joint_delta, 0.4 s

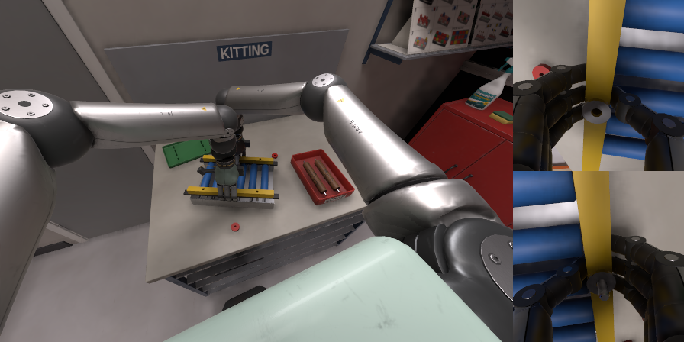R joints 96 17 -113 66 -71 8 165, 667 -163 912, 10 -5 -99, 89 -43 11, 14, tips 0 -16 145, 23 15 146, 0 15 146, -23 15 146. L joints 105 -8 -115 78 -69 25 -30, 492 -78 939, -10 4 -99, 89 -44 -11, 14, tips 0 16 144, 23 -15 146, 0 -15 145, -23 -15 145. Torso joints 755. Base. Head -22 49. Camera 127 -32 1478, 60 -25 -76, -38 -93 0

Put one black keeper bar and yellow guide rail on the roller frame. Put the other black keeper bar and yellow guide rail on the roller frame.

R499500500499501499500486t500528486i500484493m500486494r500484493 L491498494495503494499486t500472485i500517493m500518492r500517492 B500500500
